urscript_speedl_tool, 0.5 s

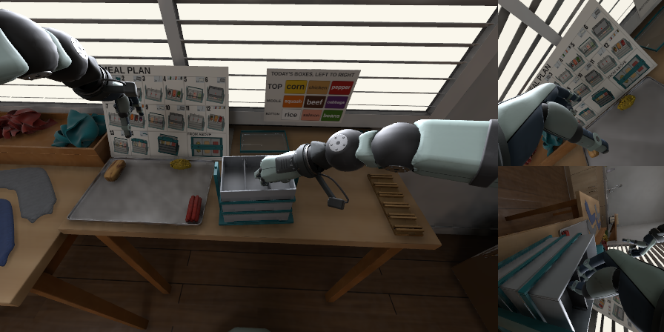R 48 383 323, -12 87 47, -99 -8 -9, 0, tips 12 34 104, 20 45 105, 4 45 105, -8 36 47. L -273 283 421, -1 100 -1, 5 -1 -100, 54, tips 12 6 104, 13 -83 106, 5 -36 62, -8 -34 55. Base. Head 3 46. Camera 513, 0 72 70, 100 0 0

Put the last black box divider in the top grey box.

speedl(in_tool([0.000, 0.000, 0.000, 0.00, 0.00, 0.00]), a=5) # right
rq_move(255) # right
set_thumb([-0.003, -0.023, 0.006]) # right
set_index([0.003, 0.014, 0.004]) # right
set_middle([0.000, 0.011, 0.004]) # right
set_ring([0.000, 0.000, 0.000]) # right
speedl(in_tool([0.009, -0.013, 0.031, 0.02, -0.02, 0.30]), a=5) # left
rq_move(85) # left
set_thumb([0.000, 0.000, 0.000]) # left
set_index([0.000, 0.000, 0.000]) # left
set_middle([0.000, 0.000, 0.000]) # left
set_ring([0.000, 0.000, 0.000]) # left
set_base([0.000, 0.000, 0.000])
set_head([0.00, 0.00])
